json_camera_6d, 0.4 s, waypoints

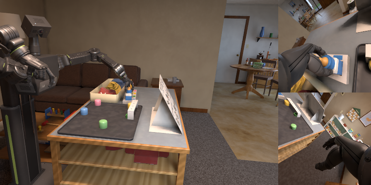R -382 -32 748, -4 96 27, 98 -1 19, 56, tips 13 5 105, 20 74 105, 5 74 105, -9 34 55, -18 33 50. L -81 -15 1550, -4 96 27, -75 15 -64, 43, tips 12 -10 105, 20 -66 106, 6 -66 106, -9 -34 55, -18 -32 50. Base. Camera 521, 4 -96 -27
{"right": {"position": [-0.382, -0.032, 0.748], "rotation": [-0.184, -0.274, 0.944, 0.982, -0.011, 0.188], "gripper": 0.056, "thumb": [0.013, 0.005, 0.105], "index": [0.020, 0.074, 0.105], "middle": [0.005, 0.074, 0.105], "ring": [-0.009, 0.034, 0.055], "little": [-0.018, 0.033, 0.050]}, "left": {"position": [-0.081, -0.015, 1.550], "rotation": [0.660, 0.226, -0.716, -0.750, 0.148, -0.644], "gripper": 0.043, "thumb": [0.012, -0.010, 0.105], "index": [0.020, -0.066, 0.106], "middle": [0.006, -0.066, 0.106], "ring": [-0.009, -0.034, 0.055], "little": [-0.018, -0.032, 0.050]}, "base": [0.000, 0.000, 0.000]}

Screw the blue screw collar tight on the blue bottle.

{"right": {"position": [-0.383, -0.033, 0.748], "rotation": [-0.184, -0.274, 0.944, 0.982, -0.012, 0.188], "gripper": 0.056, "thumb": [0.013, 0.005, 0.105], "index": [0.020, 0.073, 0.105], "middle": [0.005, 0.074, 0.105], "ring": [-0.009, 0.034, 0.055], "little": [-0.017, 0.033, 0.050]}, "left": {"position": [-0.082, -0.014, 1.549], "rotation": [0.157, 0.278, -0.948, -0.987, -0.001, -0.163], "gripper": 0.026, "thumb": [0.015, -0.036, 0.099], "index": [0.019, -0.057, 0.104], "middle": [0.004, -0.054, 0.102], "ring": [-0.009, -0.034, 0.053], "little": [-0.017, -0.032, 0.048]}, "base": [0.000, 0.000, 0.000]}
